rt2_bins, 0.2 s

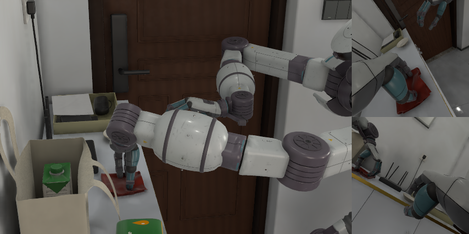R 745 -130 1007, 74 1 -67, 67 0 74, 43, tips 21 27 153, 30 90 154, 6 90 155. L 937 139 977, 0 -1 -100, -9 100 -2, 50, tips 21 -23 152, 30 -94 154, 6 -94 154. Camera 1044 1404 1679, -18 -91 -37, -98 19 1

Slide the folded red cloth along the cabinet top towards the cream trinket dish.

0 128 128 128 128 128 128 163 128 128 128 128 128 128 128 128 128 128 128 128 128 128 128 132 128 130 129 128 127 128 128 128 128
